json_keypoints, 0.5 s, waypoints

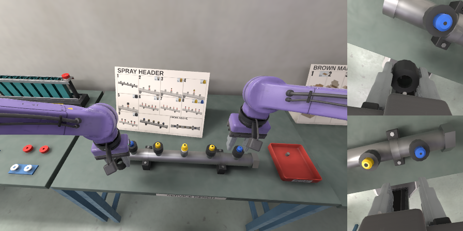R 428 -174 190, 0 0 -100, 0 -100 0, 40. L 369 204 132, 0 0 -100, 22 -97 0, 37. Base. Head 5 46. Camera 130 7 622, 69 5 -72, 8 -100 0
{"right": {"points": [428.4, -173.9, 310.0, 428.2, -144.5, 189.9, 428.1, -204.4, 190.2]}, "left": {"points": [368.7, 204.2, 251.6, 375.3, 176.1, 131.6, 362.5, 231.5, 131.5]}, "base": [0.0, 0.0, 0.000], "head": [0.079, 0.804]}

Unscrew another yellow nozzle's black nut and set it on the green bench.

{"right": {"points": [446.4, -66.9, 305.1, 446.5, -37.2, 185.2, 446.3, -96.1, 185.1]}, "left": {"points": [360.5, 212.6, 185.4, 360.6, 189.5, 65.4, 360.5, 236.3, 65.5]}}
